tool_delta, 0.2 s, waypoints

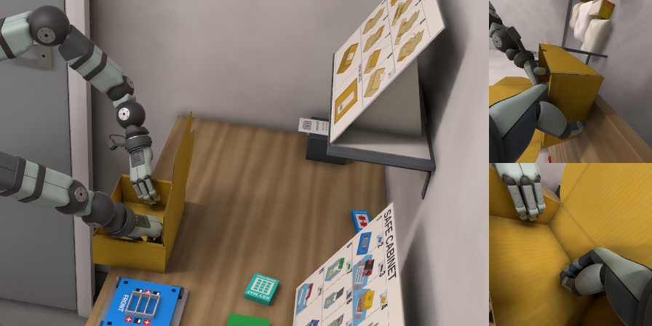R -112 1017 1201, 6 97 24, 92 -15 36, 0, tips 12 34 102, 18 41 105, 4 39 103, -10 39 100. L -121 1005 1364, 49 87 -4, 8 1 100, 25, tips 12 -20 104, 17 -57 105, 3 -58 105, -10 -59 102. Base. Camera 1812, 6 54 84, 99 -10 0

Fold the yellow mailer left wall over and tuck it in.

R498495509502501501500t501502499i500499499m500501502r499503502 L489500478502506496505t500503500i500497500m500498500r500498500 B500500500
